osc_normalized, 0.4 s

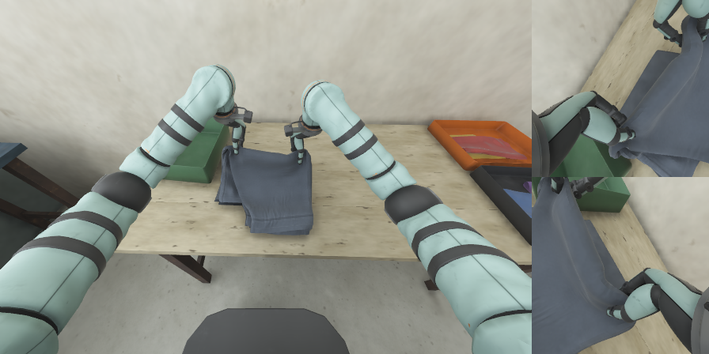R 566 -100 929, -33 -8 -94, 91 23 -34, 5, tips 13 26 105, 20 43 106, 5 44 106. L 583 86 954, -33 9 -94, -91 25 34, 2, tips 15 -26 106, 18 -42 105, 2 -40 105. Base. Head 0 40. Camera 170 0 1318, 64 0 -77, 0 -100 0

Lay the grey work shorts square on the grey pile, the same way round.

[0.081, 0.003, -0.063, -0.009, 0.039, -0.003, 1.00, 0.000, 0.000, 0.000, 0.000, 0.000, 0.000, 0.000, 0.000, 0.000, 0.093, 0.004, -0.071, 0.012, 0.039, -0.001, 1.00, 0.000, 0.000, 0.000, 0.000, 0.000, 0.000, 0.000, 0.000, 0.000, 0.000, 0.000, 0.000, 0.000, 0.000]
